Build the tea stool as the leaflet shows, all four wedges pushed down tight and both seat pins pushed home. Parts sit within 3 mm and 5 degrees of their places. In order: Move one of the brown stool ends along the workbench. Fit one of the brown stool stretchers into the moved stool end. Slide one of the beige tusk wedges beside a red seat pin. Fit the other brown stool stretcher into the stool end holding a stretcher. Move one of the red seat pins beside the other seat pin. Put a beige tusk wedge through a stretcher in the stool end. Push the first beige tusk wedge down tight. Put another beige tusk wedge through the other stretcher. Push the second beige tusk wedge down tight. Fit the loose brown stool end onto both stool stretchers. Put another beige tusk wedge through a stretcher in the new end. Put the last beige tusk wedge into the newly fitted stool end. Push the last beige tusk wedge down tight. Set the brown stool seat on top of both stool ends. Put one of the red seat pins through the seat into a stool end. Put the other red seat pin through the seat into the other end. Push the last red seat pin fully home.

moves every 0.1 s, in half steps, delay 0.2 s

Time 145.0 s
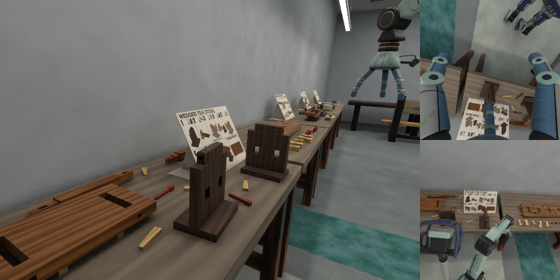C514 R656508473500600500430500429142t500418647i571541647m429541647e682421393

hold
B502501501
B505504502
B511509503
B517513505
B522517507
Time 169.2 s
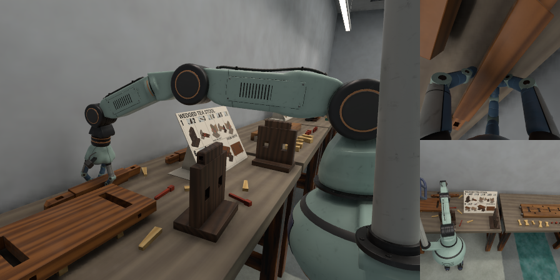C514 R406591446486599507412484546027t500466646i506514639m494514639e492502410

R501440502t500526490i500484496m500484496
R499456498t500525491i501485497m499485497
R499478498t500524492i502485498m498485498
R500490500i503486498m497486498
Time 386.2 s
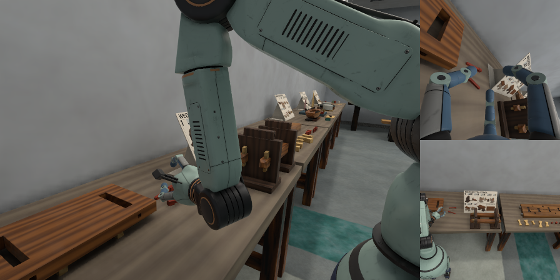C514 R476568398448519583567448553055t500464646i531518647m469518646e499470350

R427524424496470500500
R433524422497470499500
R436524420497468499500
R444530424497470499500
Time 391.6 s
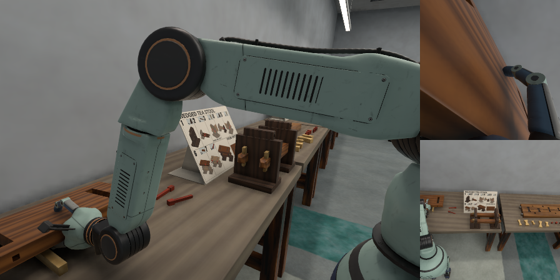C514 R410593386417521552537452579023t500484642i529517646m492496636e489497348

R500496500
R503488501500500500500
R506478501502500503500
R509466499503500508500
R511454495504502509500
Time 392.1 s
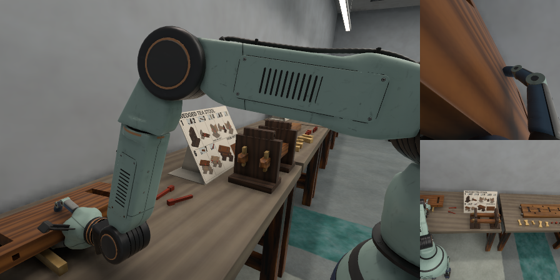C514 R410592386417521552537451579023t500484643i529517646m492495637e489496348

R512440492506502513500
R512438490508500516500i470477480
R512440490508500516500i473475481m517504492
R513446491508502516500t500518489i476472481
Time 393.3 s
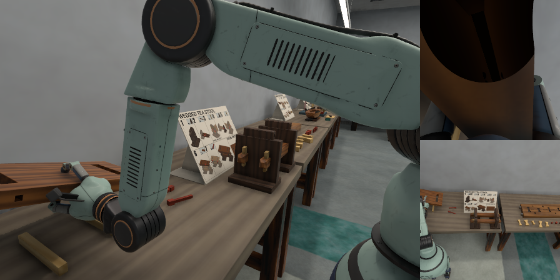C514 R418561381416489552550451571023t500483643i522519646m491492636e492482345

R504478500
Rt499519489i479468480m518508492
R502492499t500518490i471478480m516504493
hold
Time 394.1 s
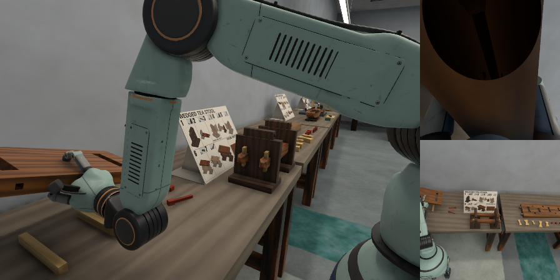C514 R420555380416484552553451569023t500483643i521520646m491491636e493479346

R582472561503502498500
R592470564503502498500
R597468561504502500500
R599468560504500500500
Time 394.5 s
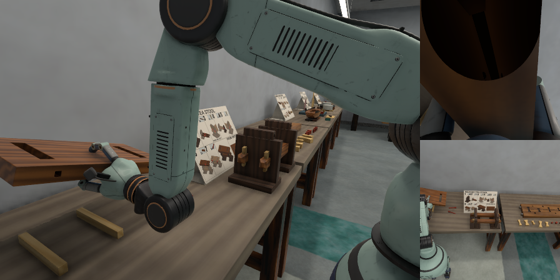C514 R436551391416485552552449568023t500483643i521520646m491491636e500473357

R599466560503500498500
R593468559503502498500
R587470558503502498500
R590470558503502498500
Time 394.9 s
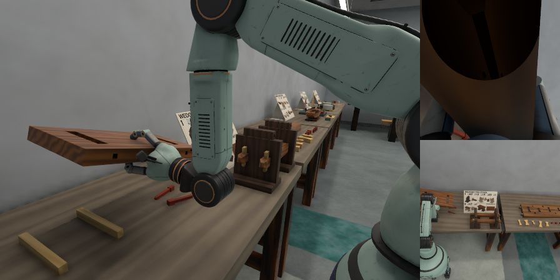C514 R457545404416486552551446567023t500483643i521520646m491491636e513466371

R595468558504502500500
R596470560506502498500
R591470560
R590470558503500498500
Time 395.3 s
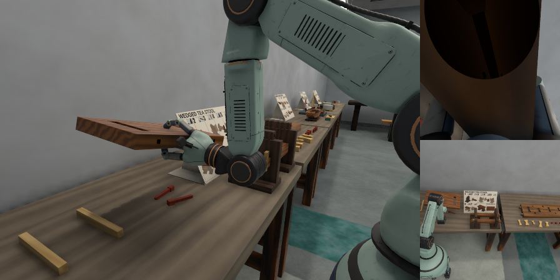C514 R477540417416487553550443565023t500483643i521520646m491491636e529460382

R592468554503500498500
R594470553503502498500
R594470556503502498500
R589470564504500500500
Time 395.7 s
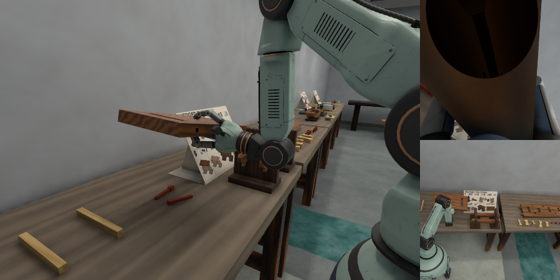C514 R497535429416488553548441564023t500483643i521520646m491491636e548454389

R588470569504500500500
R583470570504502500500
R580472568
R575480568504502500500
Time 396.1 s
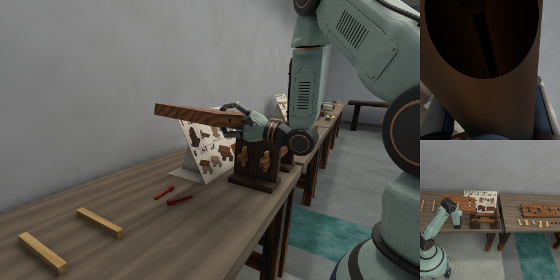C514 R517530444416489552547438563023t500483643i521520645m491491636e565451392

R573488569503502498500
R572494568503502498500
R572496563503502498500
R571498561503502498500
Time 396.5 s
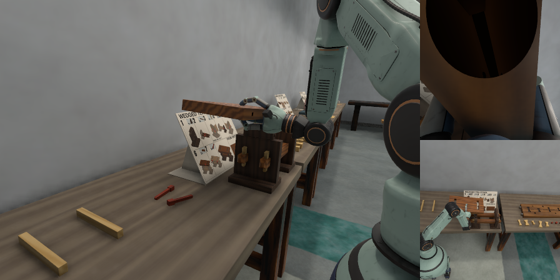C514 R534527459416489553546436561023t500483643i521520645m491491636e577454395

R569500562502502499500
R562502567502502499500
R553500568502504499500
R551500567502504499500
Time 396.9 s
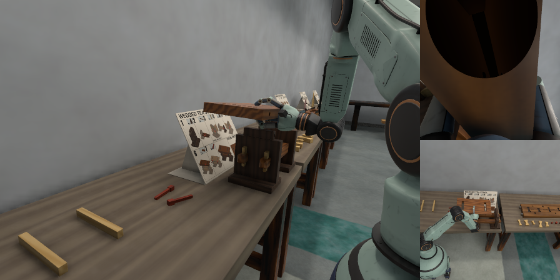C514 R548529472415491553545434560023t500483643i521520645m491491636e585458398

R554500565503502498500
R557502566
R554504565503502501500
R541516552
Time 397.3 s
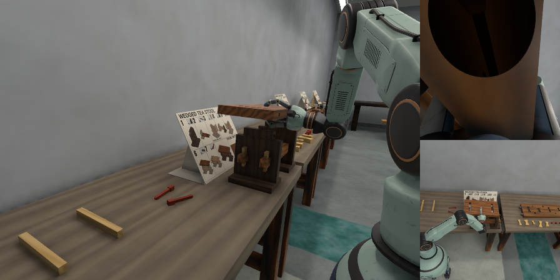C514 R562531489415493553543432559023t500483643i521519645m491491636e594470404

R528526536503504501500
R515528519
R505520504
R500508496
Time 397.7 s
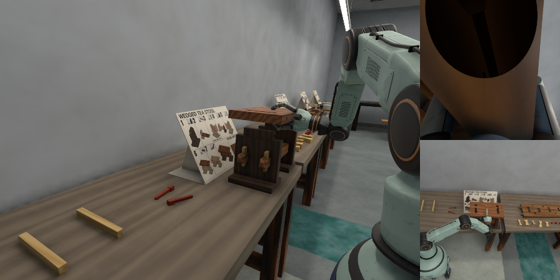C514 R570537499416493553543431559023t500483643i521520645m491491636e599481408

R498496497
hold
hold
hold
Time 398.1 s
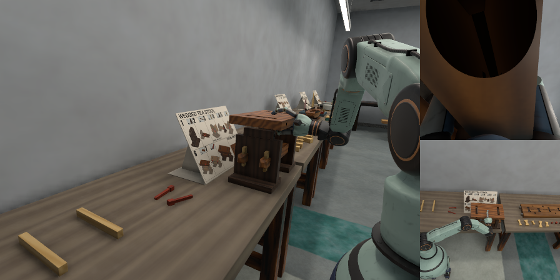C514 R570540500416493554543431558023t500482643i521519645m491491636e599483408

hold
R500490496
R501488494
hold
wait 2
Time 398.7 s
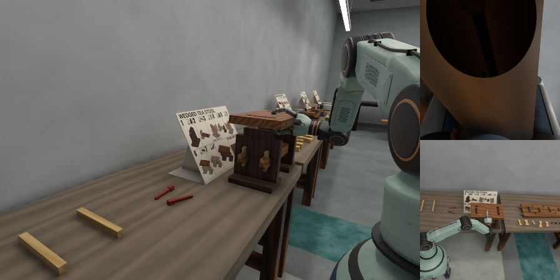C514 R571540499416493554543431558023t500482643i521519645m491491636e599482408

R497498499504498502500
R498506501507498500500
R500510500
R499508498504500500500
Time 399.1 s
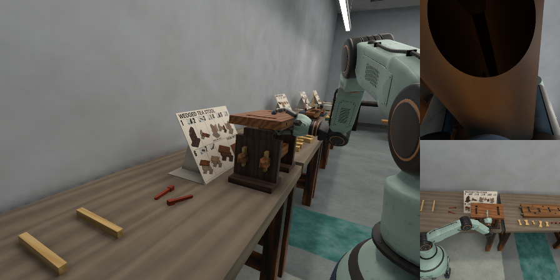C514 R570541499416492553542430557023t500482643i521519645m491491636e599484409

R498508497
R501508497
R501512497
R499514498
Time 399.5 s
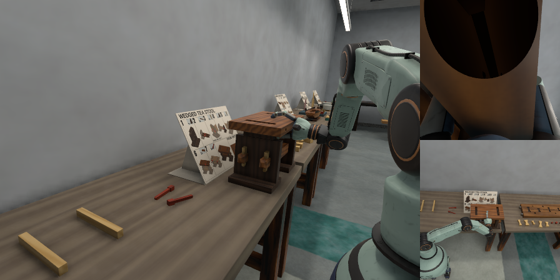C514 R570545499415492553542428556023t500482643i521519645m492491636e599487409

R499514498
R499514498
R500512500
R500510500
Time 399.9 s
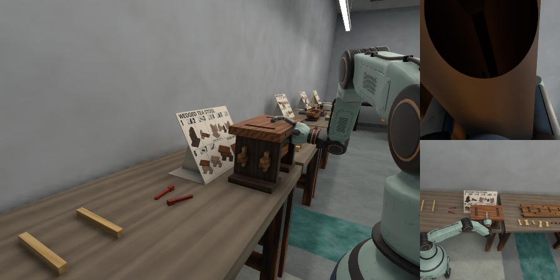C514 R570549499416492553542428556023t500482643i521519645m492490636e600490410

R500504500
hold
hold
hold
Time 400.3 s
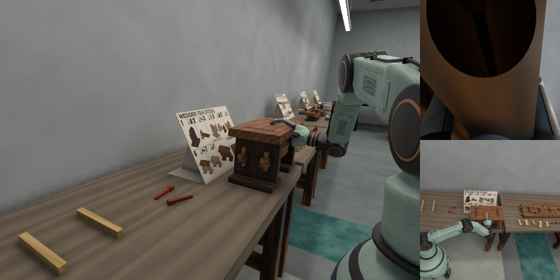C514 R570551500415492553542428556023t500483643i521519645m492491636e600492411

hold
R500506500501500502500t500510495i485487492m507500496
Rt500499500i499500500m500499500
Rt500498500i502501500m498501500
Rt500496500i503501500m497502501
Rt500488501i509503500m483513505
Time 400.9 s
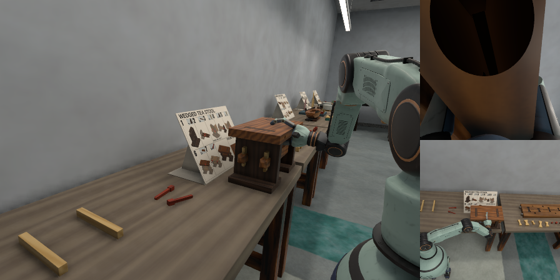C514 R570551500415493553541428556027t500481643i523521646m491490636e600492411

Rt500474503i520507500m468525509
Rt500477503i522507500m465534508
Rt500486502i520505499m468532503
Ri514502499m477524499
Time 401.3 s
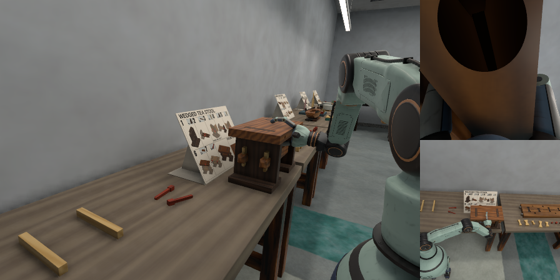C514 R571551499416492553542429556067t500459646i539526646m465511645e600492411

Ri509500499m488518497
Ri504499500m497510499
Ri500498500m503504500
R497504499i497498501m508500502
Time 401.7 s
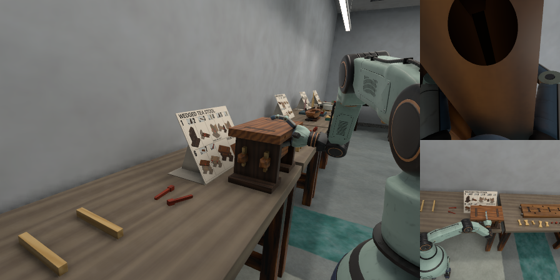C514 R571551499415492553542429556098t500455646i553528645m444535644e600493411

Ri494497501m511497502
Ri493498501m514495503
Ri493498501m516493502
Ri494498500m516493501
Ri495498500m516494500
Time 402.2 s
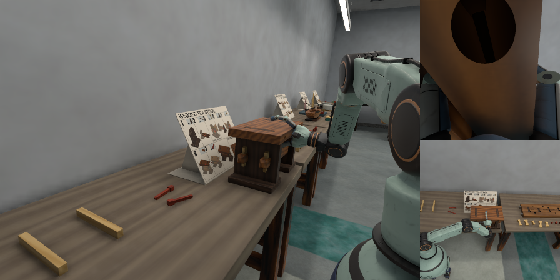C514 R571551499416492553542429556089t500455647i547525646m450531646e600492411

Ri496499500m515496500
Rm513497499
Rm512499499
hold
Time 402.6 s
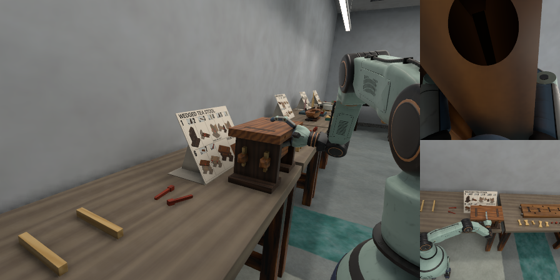C514 R571551499416493553542429557077t500455647i542524646m459522647e600492411

Rm510501499
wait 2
Rm510502498
Ri500501500m509503498
hold
Ri501501500m509504499
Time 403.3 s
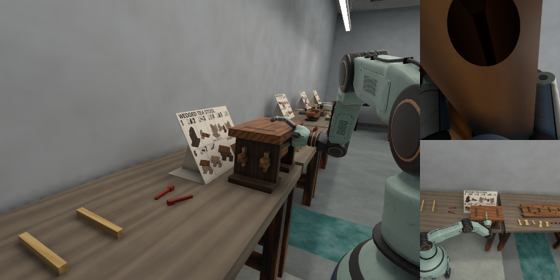C514 R571551499415493553542429557075t500455647i542525646m462520646e600492411

hold
Rm509505499
Rm508505499
Ri501499500
Rm508506499
hold
hold
Ri500500501m508507499
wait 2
Rm508507499
Rm508508499
Ri499500499
hold
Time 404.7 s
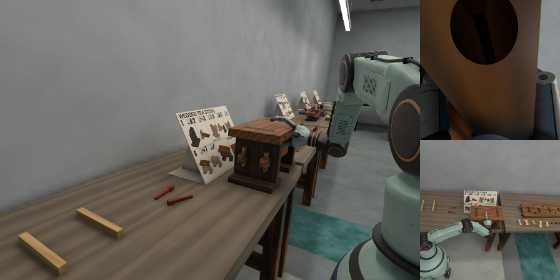C514 R571551499415493553541429557076t500455647i543525647m462521646e600492411

Ri499500499
hold
Rm507508499
hold
Rm507509499
Ri499499501m507509500
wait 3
Rm507509499
hold
hold
Ri500500499
Rm507510499
Ri501500499
Ri501500500
hold
hold
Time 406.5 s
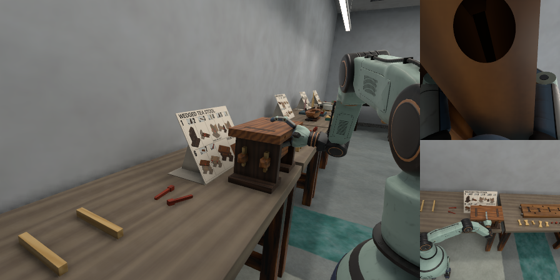C514 R571551499415493553541429557077t500455647i543525646m461522647e600492411

hold
hold
Rm506510499
hold
hold
Ri499499501
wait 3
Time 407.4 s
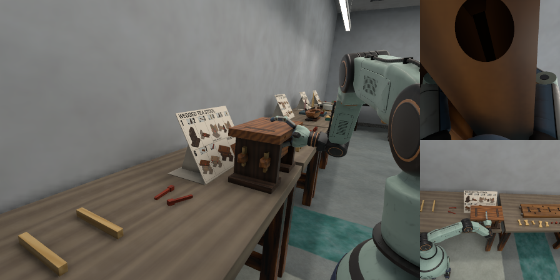C514 R571551499415493553541429557077t500455647i543525647m461522646e600492411

hold
hold
hold
Ri500499499
hold
Ri500500499m506511499
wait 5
Ri500500501
hold
R502502499
R523500488
R546498475
R557496463i499499500
R561496458503500501500i497498500m508507500
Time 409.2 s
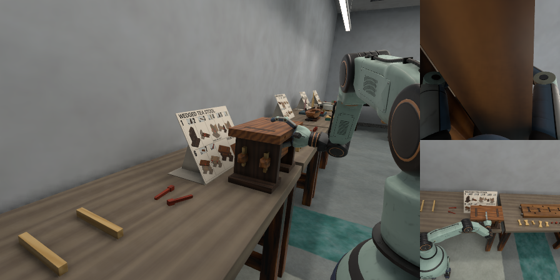C514 R574552497415493553541429557078t500455647i543525647m460525647e603492410

R560496461502500499500i496498500m509506500
R558496465m509505499
R561490465501502497500m510504499
R562478467498506494500m510504498
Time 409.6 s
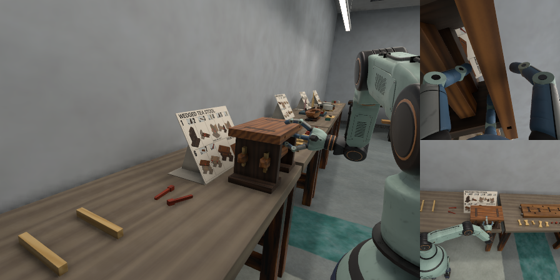C514 R585552490415493553542429557078t500455647i541523647m459526647e609490407

R556452476493514490500m510504498
R539436487484520486500m498496500
R506434501477522484500m494494501
R474442507476522485500m493494501
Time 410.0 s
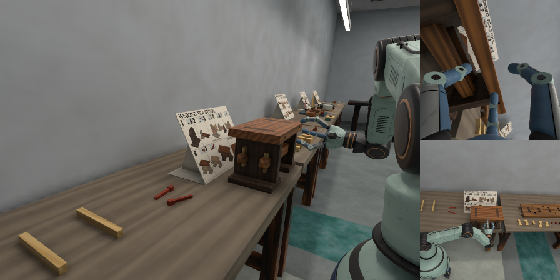C514 R599544483420499560543430557073t500455647i539523647m469529646e615475399

R454448506474522486500
R448452500472522487500
R441454490474522489500
R438462481475524490500
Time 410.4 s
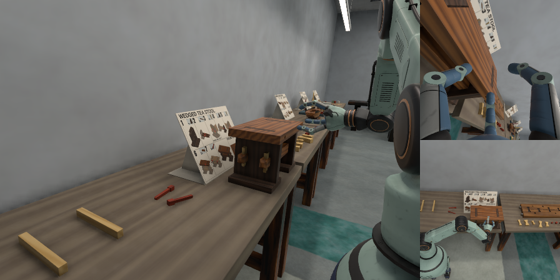C514 R594532485432520571546436562074t500455647i539523647m462522647e601452390

R438468474475526490500
R440476470476526489500
R439484473478528488500
R438490478479530490500
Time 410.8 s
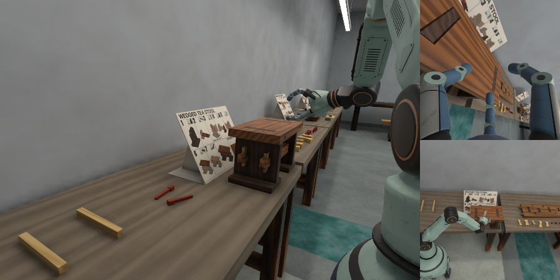C514 R581525480448539577554445564074t500455647i539523647m461522647e585436376

R436492486482530490500
R432496491485530491500t500505500i495497500m504498500
R417506494483528492500
R405516493478526495500t500501500i499499500m501500500
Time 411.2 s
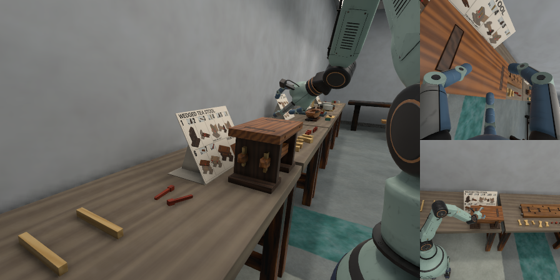C514 R568523476470553579564449558074t500455647i539523647m461522647e572429364

R401522483475520497500t500507499i491494498m510494498
R402524470475514497500t500501500i498499499m502499500
R404524462476514499500t500507499i490495498m508495498
R404522455477514498500t500504501i498499501m502499501
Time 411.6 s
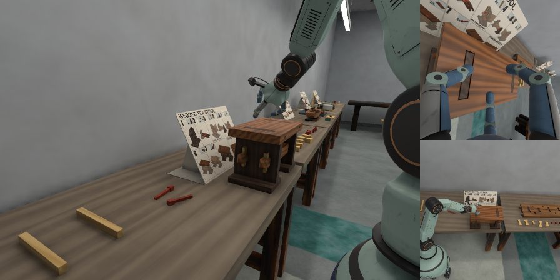C514 R547527473485567573572457554060t500461646i533519646m467519646e562428361

R406522447478512495500t500504499i495497499m505497499
R407522441478512495500t500512497i486491495m515491495
R410524439475508497500t500504499i495497499m505497499
R415530436473504499500t500498502i504502502m496502502
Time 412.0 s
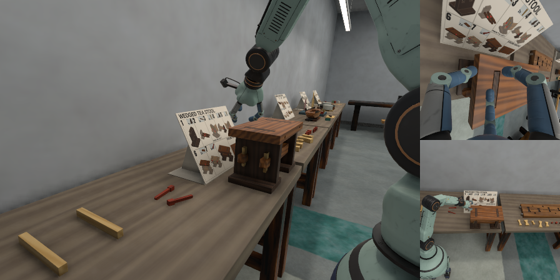C514 R527532462494578562577464553049t500466646i528516646m472516646e554430359

R420534435471502500500t500494502
R420538435471500500500i507504502
R420542432471498502500
R426544434470496505500
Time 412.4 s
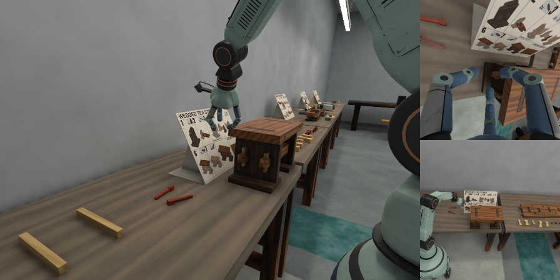C514 R508539447498589545578474556049t500467647i528516647m472516647e546433360

R429550439470496505500
R430560447472498501500t500501500i499500500m501500500
R435574466476500499500t500507498i491495497m509495497
R443584482480500499500t500504500i497498500m503498500
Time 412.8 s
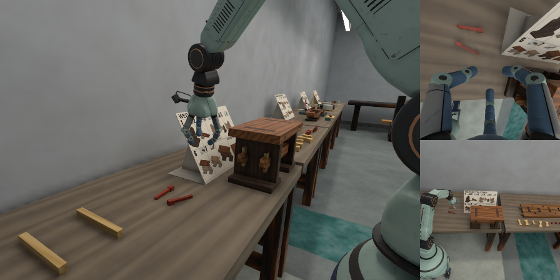C514 R494548434495596527578486562051t500466646i529517647m471517647e540436362

R450592489482500498500t500508498i489494496m512493496
R454594492483502496500t500498501i501501501m499501501
R459590488484502498500t500498501i502501501m498501501
R467576486487502499500i505503502
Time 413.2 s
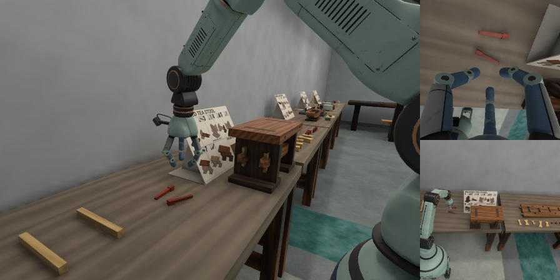C514 R480566427498599511577495563039t500471646i524514646m476514646e528450371

R477554486492500498500
R487534492
R495516496498500501500
R499504498
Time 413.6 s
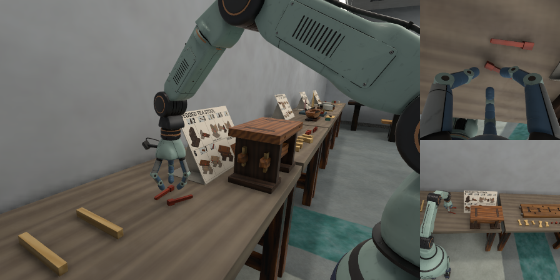C514 R473583424501600501578499563043t500470647i526515646m475514647e518465377

hold
hold
hold
hold
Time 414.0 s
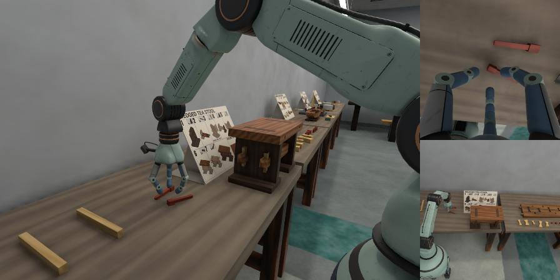C514 R472584424500600500578500562044t500469647i526515646m475515647e518465377

R501502502
R500502504
hold
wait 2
R499518498
